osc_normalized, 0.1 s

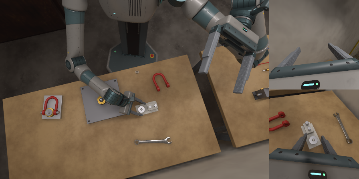R 577 146 911, 9 64 -76, 99 -13 0, 64. L 533 343 1518, 97 -23 -7, -19 -90 40, 128. Camera 694 118 1976, -22 -3 -98, -13 99 0

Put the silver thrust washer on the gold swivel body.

[-0.002, -0.004, -0.030, -0.003, 0.003, -0.011, 0.00, 0.000, 0.000, 0.000, 0.000, 0.000, 0.000, -1.00]
